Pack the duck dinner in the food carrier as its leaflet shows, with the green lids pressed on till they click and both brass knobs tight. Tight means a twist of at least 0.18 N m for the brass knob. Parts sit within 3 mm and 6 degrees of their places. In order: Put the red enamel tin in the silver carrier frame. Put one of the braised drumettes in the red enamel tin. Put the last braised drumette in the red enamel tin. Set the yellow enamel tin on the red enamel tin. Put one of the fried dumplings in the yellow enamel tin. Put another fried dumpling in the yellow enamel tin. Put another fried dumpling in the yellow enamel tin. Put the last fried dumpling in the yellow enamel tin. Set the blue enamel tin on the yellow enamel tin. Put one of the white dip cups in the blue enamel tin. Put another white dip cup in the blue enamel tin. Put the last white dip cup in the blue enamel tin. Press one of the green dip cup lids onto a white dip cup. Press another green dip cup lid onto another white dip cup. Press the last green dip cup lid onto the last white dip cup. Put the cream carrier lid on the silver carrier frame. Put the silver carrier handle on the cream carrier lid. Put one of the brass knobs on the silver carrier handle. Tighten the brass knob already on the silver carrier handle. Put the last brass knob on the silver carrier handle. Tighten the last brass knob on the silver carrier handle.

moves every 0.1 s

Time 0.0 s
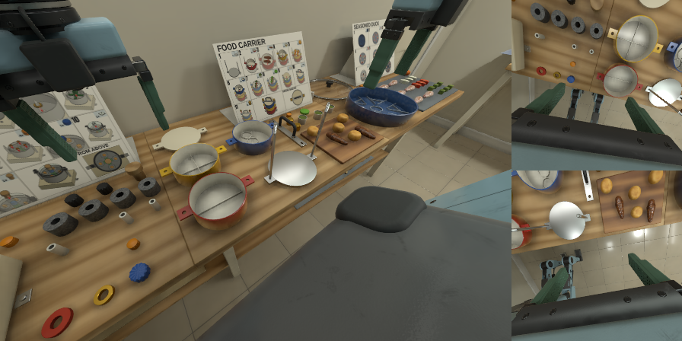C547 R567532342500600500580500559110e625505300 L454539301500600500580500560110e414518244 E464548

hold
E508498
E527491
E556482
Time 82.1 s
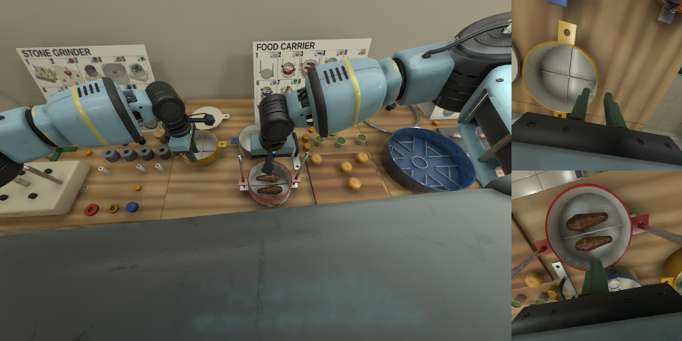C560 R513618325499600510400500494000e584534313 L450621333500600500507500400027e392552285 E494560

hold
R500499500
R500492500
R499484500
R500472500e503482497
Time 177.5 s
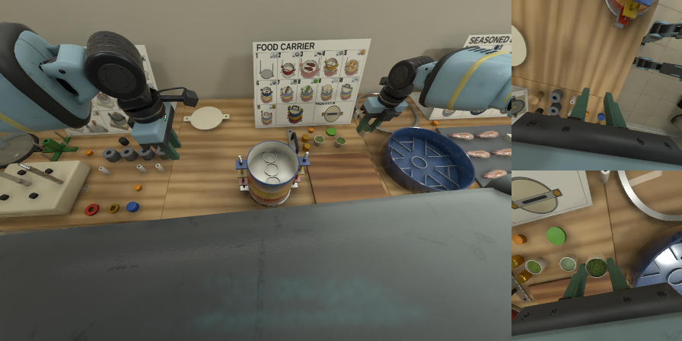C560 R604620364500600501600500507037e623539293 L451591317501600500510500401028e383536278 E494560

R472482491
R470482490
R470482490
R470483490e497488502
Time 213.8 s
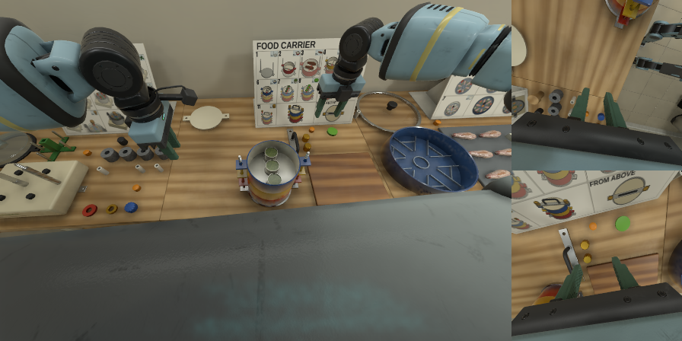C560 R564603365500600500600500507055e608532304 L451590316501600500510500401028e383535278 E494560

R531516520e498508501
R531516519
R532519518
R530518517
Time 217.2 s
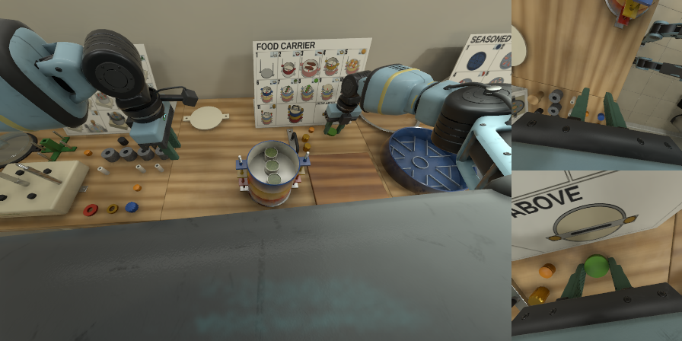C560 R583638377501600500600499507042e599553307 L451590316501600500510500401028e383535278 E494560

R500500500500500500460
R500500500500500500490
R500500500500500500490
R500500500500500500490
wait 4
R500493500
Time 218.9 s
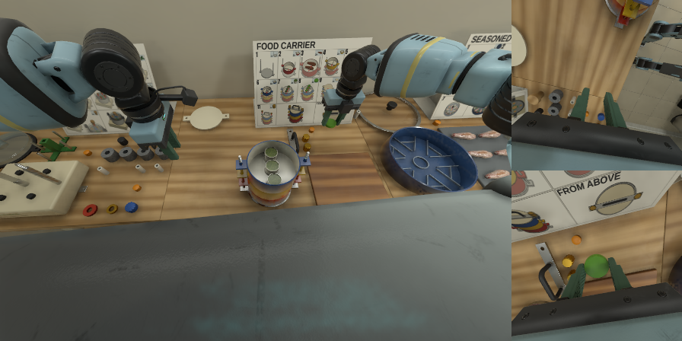C560 R571616368501600500600499507041e608539304 L451590316501600500510500401028e383535278 E494560

R472479479e504485497
R471478482e501485498
R470481480e498488500
R469477483e496486501
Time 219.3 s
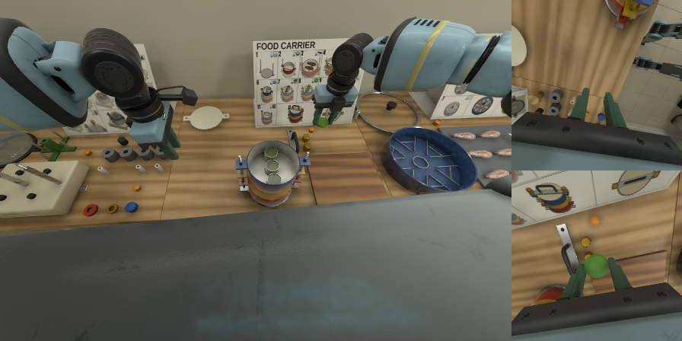C560 R558607359501600501600499507041e608533304 L451590316501600500510500401028e383535278 E494560

R470481482e494488502
R472480480
R472476480
R472480479
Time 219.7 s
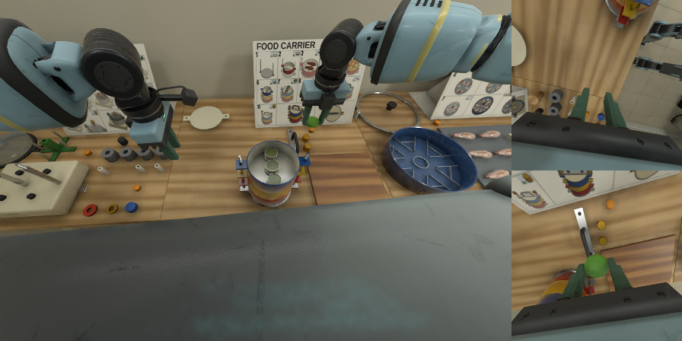C560 R546598351501600500600499507041e606527304 L451590316501600500510500401028e383535278 E494560

R472479480
R472478480
R473480479e489485502
R475485476
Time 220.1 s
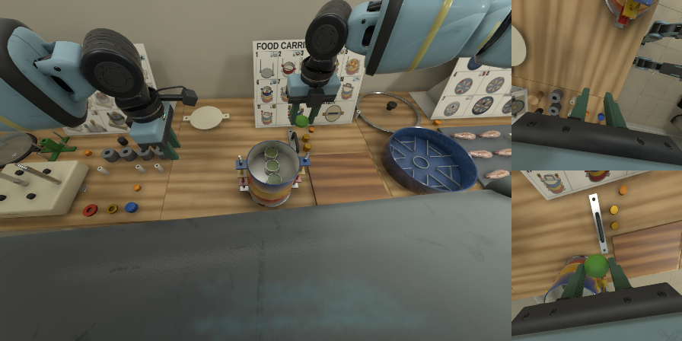C560 R534589341501600500600499507041e601522305 L451590316501600500510500401028e383535278 E494560

R477492472
R477496469
R477499467
R477499466
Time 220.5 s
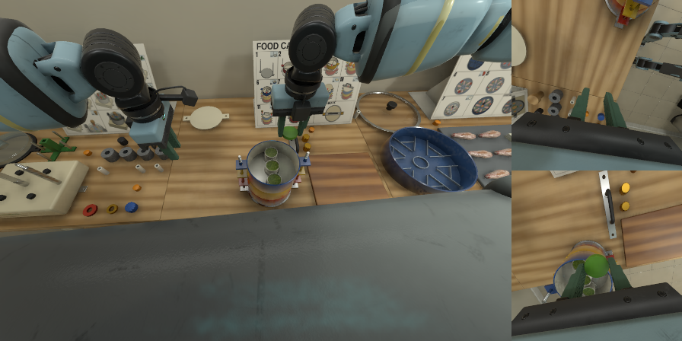C560 R524588328501600500600499507041e597519306 L451590316501600500510500401028e383535278 E494560

R477499467e486492503
R478503469e484493504
R480509471
R487520478
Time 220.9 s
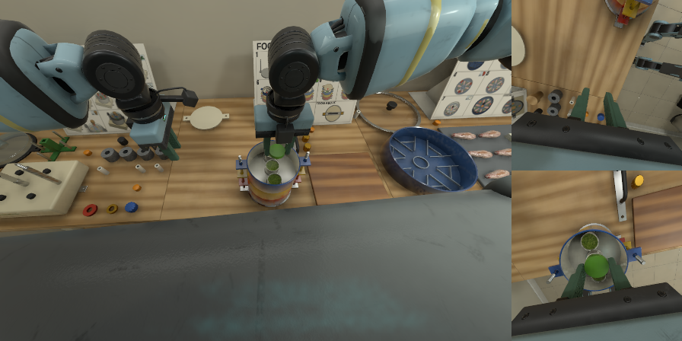C560 R516590315501600500600499507041e591517308 L451590316501600500510500401028e383535278 E494560

R492523488
R497524493
R499519497
R500510500
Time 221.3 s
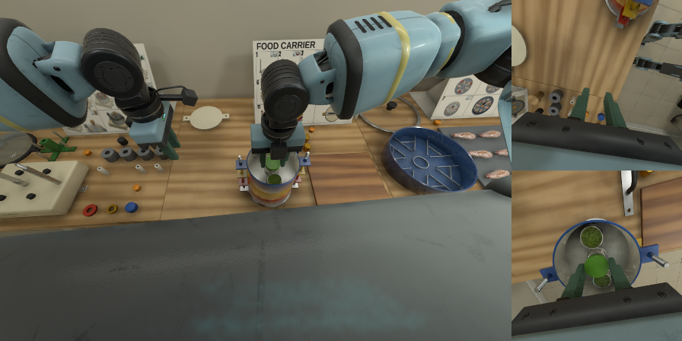C560 R514599312501600500600499507041e588522310 L451590316501600500510500401028e383535278 E494560

R500503500
hold
R500500500
hold
R500501501
R501501501
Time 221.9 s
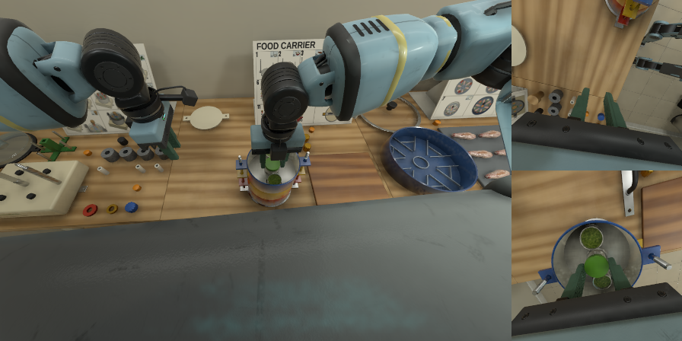C560 R514600312501600500600499507041e588522310 L451590316501600500510500401028e383535278 E494560

R501501501501500501500
R501501501
R500501500500500500500
hold
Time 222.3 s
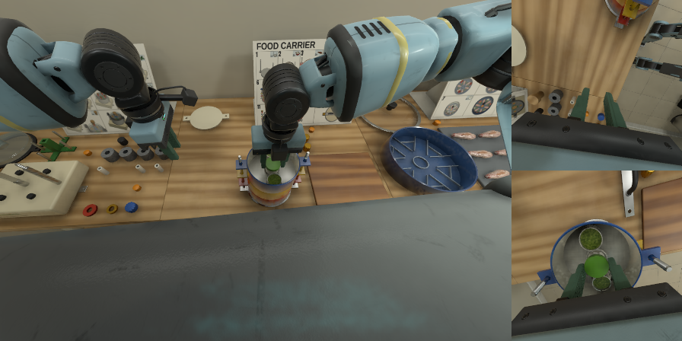C560 R514600312500600500600500507041e588523310 L451590316501600500510500401028e383535278 E494560

hold
hold
R500501500
hold
R500502500
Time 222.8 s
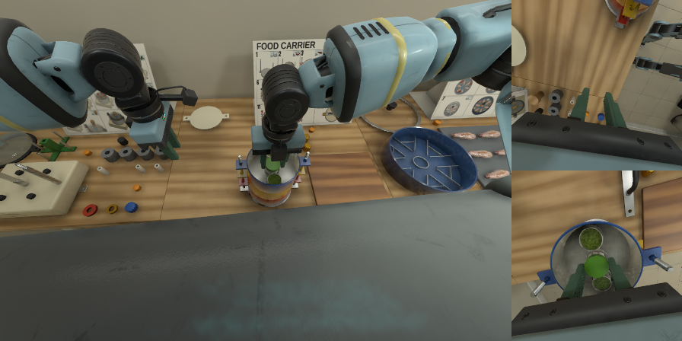C560 R514600312500600500600500507041e588523310 L451590316501600500510500401028e383535278 E494560

R500502500
R500502500
R500502500
R500502500
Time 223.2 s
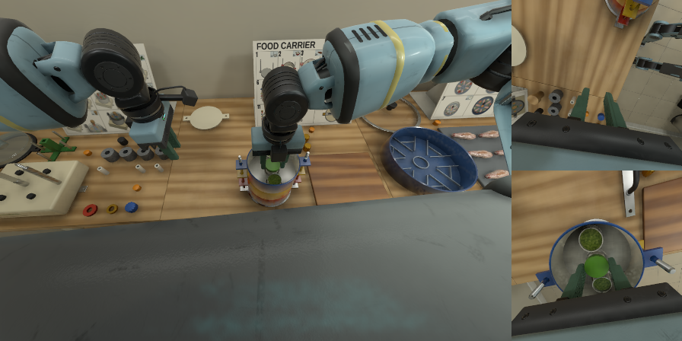C560 R514601312500600500600500507041e588523311 L451590316501600500510500401028e383535278 E494560

R500502500
R500502500
hold
R500502500
hold
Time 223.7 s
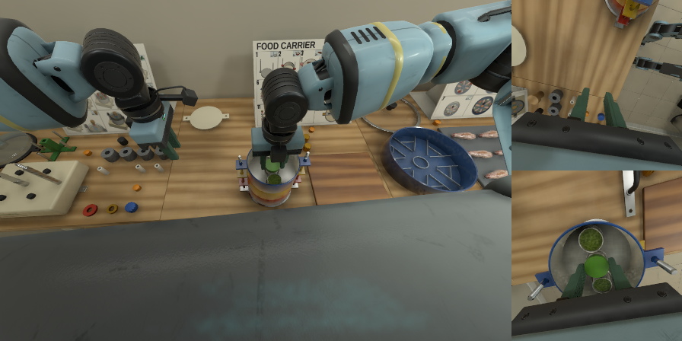C560 R514602313500600501600500507041e588524311 L451590316501600500510500401028e383535278 E494560

R500503500
R500503501
R500500500
hold
hold
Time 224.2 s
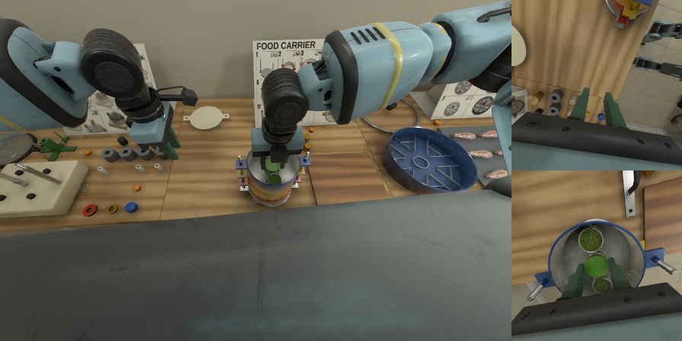C560 R514602312500600500600500507041e588524311 L451590316501600500510500401028e383535278 E494560

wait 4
R500501500
R500502501
R500503501
hold
R500504501
R501505501
hold
hold
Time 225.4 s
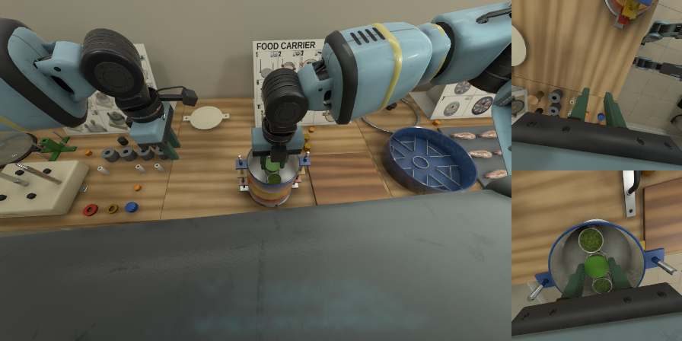C560 R514602313500600500600500507041e588524311 L451590316501600500510500401028e383535278 E494560

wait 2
R501503501
R500502501
R500500500
R500499500
R500498501
hold
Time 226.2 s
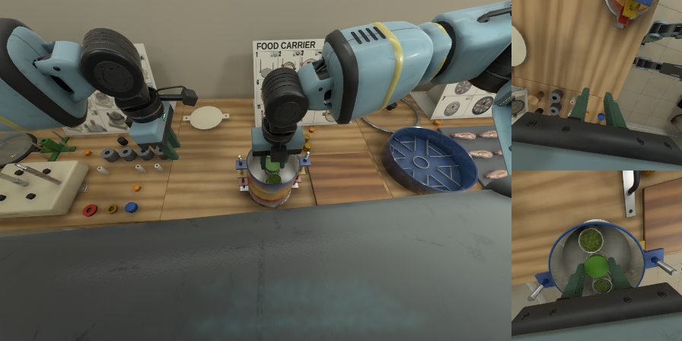C560 R514602313500600500600500507041e588524311 L451590316501600500510500401028e383535278 E494560

hold
hold
R500499500
hold
R500498500
